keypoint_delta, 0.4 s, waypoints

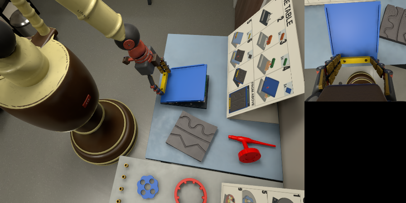R -49 732 418, 33 94 -7, -18 -1 -98, 95. Camera 793, -12 91 41, 99 13 0

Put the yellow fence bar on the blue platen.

R503509498498499492502501513
